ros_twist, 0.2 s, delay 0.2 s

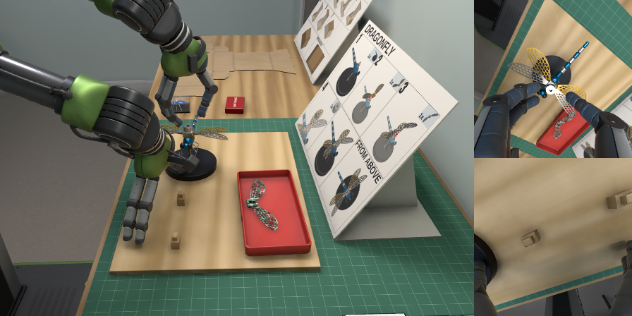R 450 -181 17, 0 1 -100, -33 -94 -1, 126, tips 0 -103 126, 12 102 129, -12 101 129. L 504 -42 137, 0 0 -100, 88 48 0, 39, tips 0 28 145, 12 -28 147, -12 -28 146. Base. Camera 569 -835 544, 3 84 -54, 100 -4 0

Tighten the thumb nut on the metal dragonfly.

right_twist: {linear: {x: 0.001, y: 0.004, z: 0.017}, angular: {x: 0.00, y: 0.00, z: 0.00}}
right_gripper: {position: 0.126}
right_thumb: {thumb_x: 0.000, thumb_y: 0.001, thumb_z: 0.005}
right_index: {index_x: 0.000, index_y: 0.000, index_z: 0.000}
right_middle: {middle_x: 0.000, middle_y: 0.000, middle_z: 0.000}
left_twist: {linear: {x: 0.000, y: 0.003, z: 0.017}, angular: {x: 0.00, y: 0.00, z: 0.00}}
left_gripper: {position: 0.045}
left_thumb: {thumb_x: 0.000, thumb_y: 0.025, thumb_z: 0.000}
left_index: {index_x: 0.000, index_y: -0.017, index_z: 0.000}
left_middle: {middle_x: 0.000, middle_y: -0.021, middle_z: 0.000}
cmd_vel: {linear: {x: 0.000, y: 0.000}, angular: {z: 0.00}}
